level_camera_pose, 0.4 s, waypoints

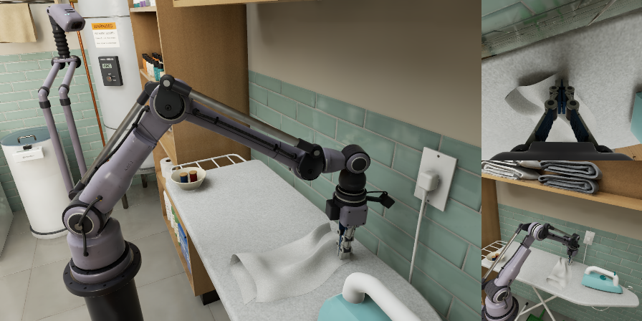R 219 528 615, -1 100 0, 12 0 -99, 0. Camera 1426, -2 42 91, 100 4 0
R555632404499600500512500401000

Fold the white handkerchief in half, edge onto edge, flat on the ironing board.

R557632403500600501503501400000
